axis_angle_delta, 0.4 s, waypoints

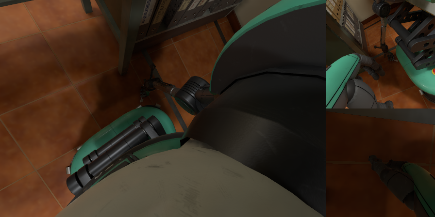R 330 -260 60, 45 51 -73, -47 -56 -68, 4, tips 69 88 86, 29 104 121, 5 110 129, -18 104 123, -41 89 106. L 308 260 683, -18 0 -98, 2 100 0, 49, tips 15 -15 124, 24 -79 125, 7 -79 125, -10 -40 66, -21 -39 59. Base. Head -40 62. Camera 246 -41 949, -14 -30 -94, -55 -77 33

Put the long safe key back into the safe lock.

right position: 0.0 0.0 0.0; rotation: 0.16 -0.49 -0.86 0.7; gripper: 0.4; thumb: 0.0 0.0 0.1; index: 0.0 0.0 0.1; middle: 0.0 0.3 -0.1; ring: 0.0 0.0 0.0; little: 0.0 0.0 0.0
left position: 0.0 0.0 0.0; rotation: -0.09 -0.99 -0.07 0.3; gripper: 4.9; thumb: 0.0 -0.1 0.0; index: 0.0 0.0 0.0; middle: 0.0 0.0 0.0; ring: 0.0 -0.1 -0.1; little: 0.0 0.0 0.0
base: -0.3 -0.4 -0.2
head: -0.1 0.0
